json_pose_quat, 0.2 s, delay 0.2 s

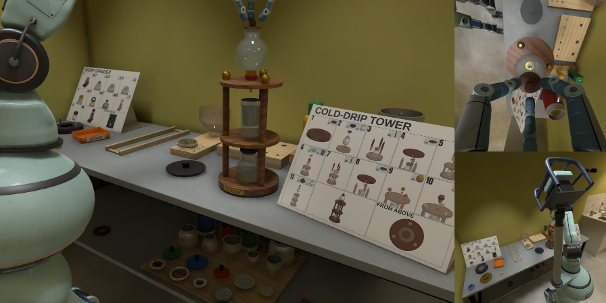R 490 -251 499, 0 0 -100, 91 -41 0, 36, tips 0 -26 146, 23 13 147, -22 13 147. Base. Camera -401 -742 473, 79 51 -34, 54 -84 0
{"arm": {"position": [0.490, -0.251, 0.499], "rotation": [0.001, 0.841, 0.541, 0.000], "gripper": 0.036, "thumb": [0.000, -0.026, 0.146], "index": [0.023, 0.013, 0.147], "middle": [-0.022, 0.013, 0.147]}, "base": [0.000, 0.000, 0.000]}

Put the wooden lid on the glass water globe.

{"arm": {"position": [0.479, -0.227, 0.537], "gripper": 0.043, "thumb": [0.000, -0.030, 0.146], "index": [0.026, 0.015, 0.147], "middle": [-0.025, 0.015, 0.147]}}
